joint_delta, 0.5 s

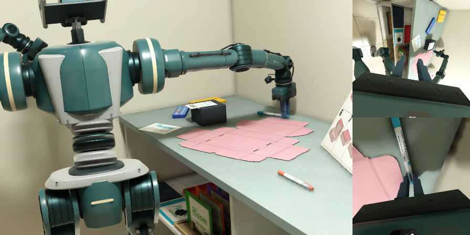R joints 58 88 -79 40 106 -71 -84, 259 -790 818, 5 -7 -100, 55 -83 8, 12. L joints 119 52 -104 108 138 -58 47, 424 85 1084, 1 -71 -71, 0 -71 71, 32. Torso joints 331. Base. Camera -1515 64 1338, 94 -21 -25, -24 -97 -8

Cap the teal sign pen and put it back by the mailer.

R497484499471506495485488 L500499500499500500501500 B500500500
